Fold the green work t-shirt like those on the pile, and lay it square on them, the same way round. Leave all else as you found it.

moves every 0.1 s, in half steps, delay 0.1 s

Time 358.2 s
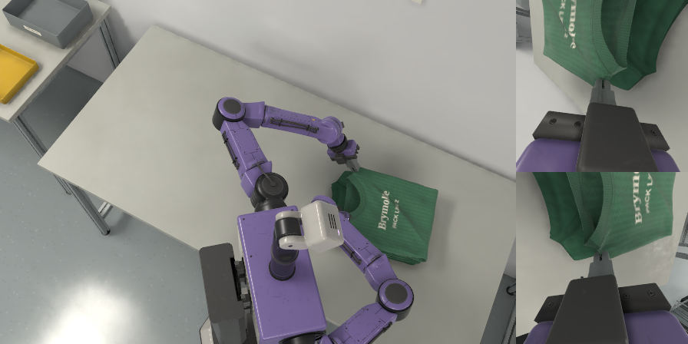C563 R580913408547588508587455478002e598849333 L594913464554581477421558520002e483845475

R483524504501500506500 L487524506499500494500
R483528504501500506500e495522504 L487526506499500494500
R482528505501500506500e495524504 L485528505499500494500
R481530504503500507500e495524504 L485530505499500494500
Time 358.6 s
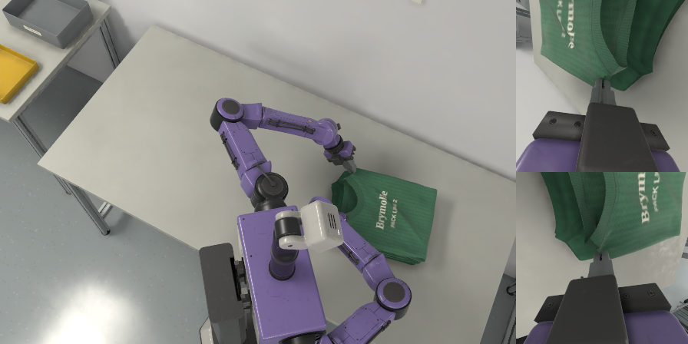C563 R578916409545589508588457478002e597851335 L592916465556580476423560520002e482845475

R481530504503500507500e496520502 L485530505
R482530503503500507500e497520501 L485528505500500496500
R483528504503500507500e496524500 L486528503499500497500
R485524502503500507500e498520499 L488526504499500497500
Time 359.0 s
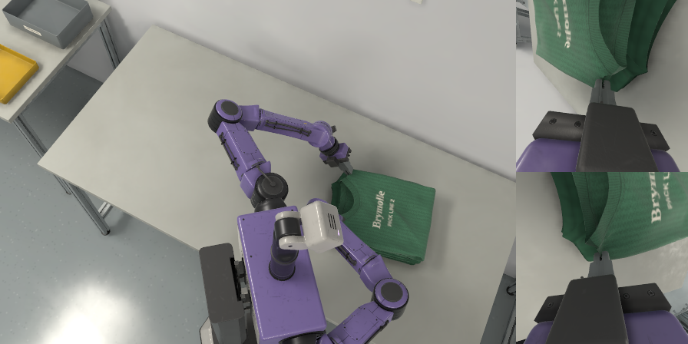C563 R575922410542590509589461477002e596854335 L589922466558578476424562520002e480846474

R486522503503500507500 L489522503499500497500
R489520503503498507500 L492518502499500497500
R492514502 L492514502
R494508501
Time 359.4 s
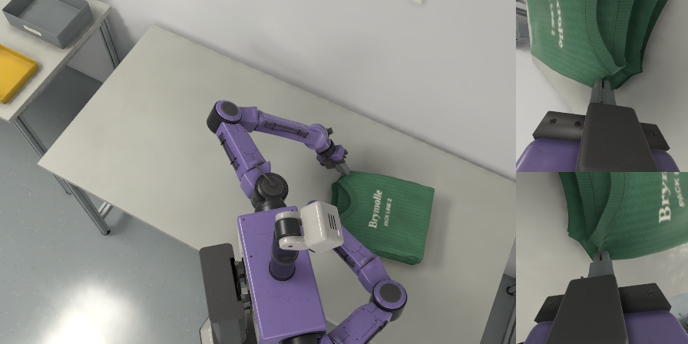C563 R572926410539592511591465477002e595858335 L587926467559577476425564519002e480846474

R496504500502500501500
R498502499
L500500500
hold
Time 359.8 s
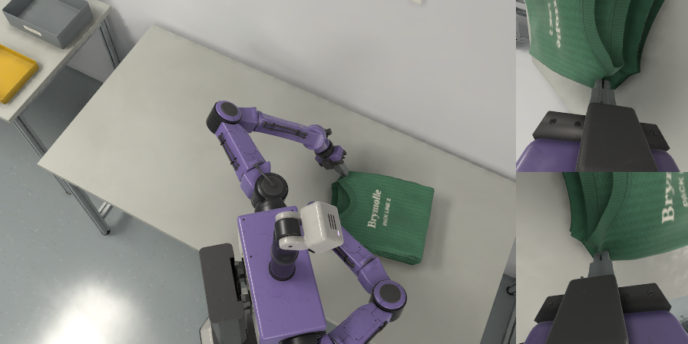C563 R572927410538592512591466477002e595858335 L587927467559577476426564519002e480847474

hold
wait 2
R497500501499500502506 L497498501500500500510
R496500500501500503511 L496498500500500500511
R494500501 L494496501
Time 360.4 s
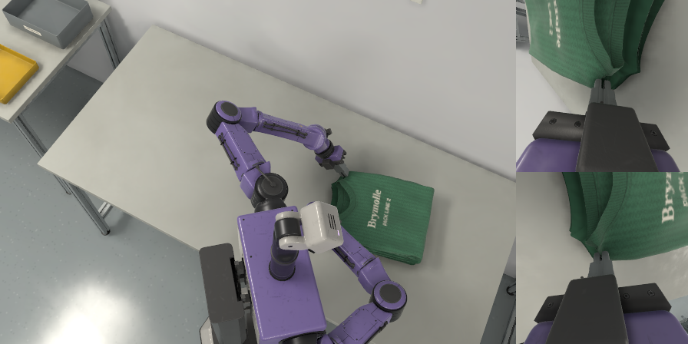C563 R572927410538592512591466477005e596858335 L587927467559577476425564519013e480847474

R494498501502500504509 L493496500500500500509
R494496501 L492496502
R494496501501500506507 L492494502500500500507
R492494502501500506500 L492492502
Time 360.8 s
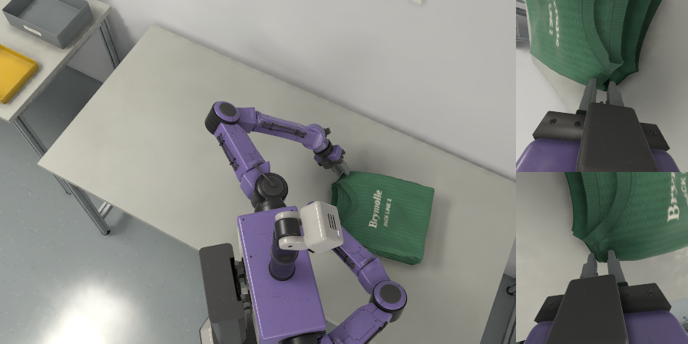C563 R571927411536593512592468477022e596858335 L586926467559577476425564519022e478846473

R492492502501500506505 L492490502500500500505
R492486502501500506500 L490486501
R493480500500500507503e504500493 L489480503501500503504
R493472500502500508500e504500493 L488474504
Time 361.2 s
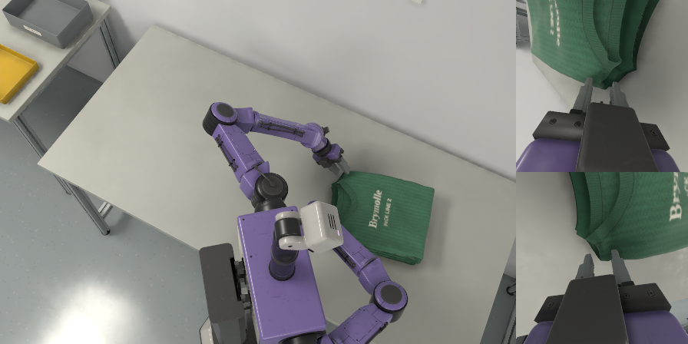C563 R569925411533594513593471476034e596858334 L584925468559577476425564519034e476846472

R491468499501502510505 L487470506501500506504
R493462500499502509500 L488466504502500508500
R494460499499500509505 L493460503503500511506
R499454497499500509500 L498456503503500514500
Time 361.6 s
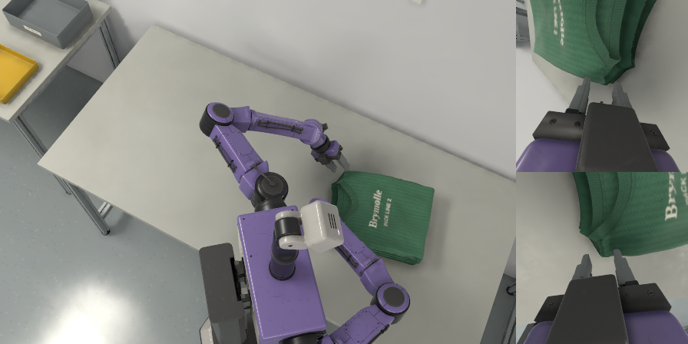C563 R568920411528595513594476476042e597857333 L582920468557578476424562520042e474844470

R506452494499500509508e513480487 L505452503503500514507
R513446491499502509500e514480485 L513448501504500517500
R519442488499500509507e517478480 L523442500505500518507
R526436485499500509500e520478472 L531438500506500520500e543492525
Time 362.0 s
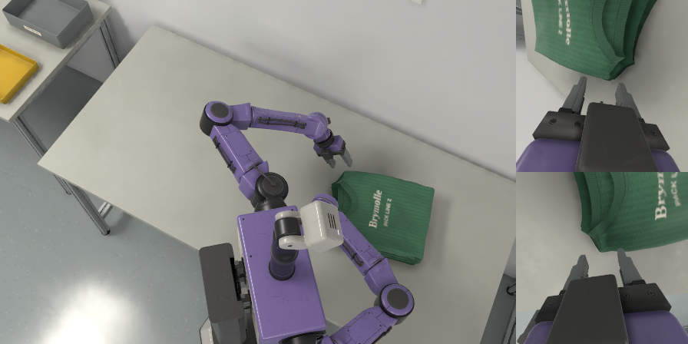C563 R569912410523596513595480476055e599854331 L582912469551583478419555521055e475842470

R531434484499500509507e519472474 L536434499505500522507
R537432483499502509500 L539432498507500523500
R537434483497502508506e518472471 L540434497507500523506
R539434482497502508500 L543434496507500523500
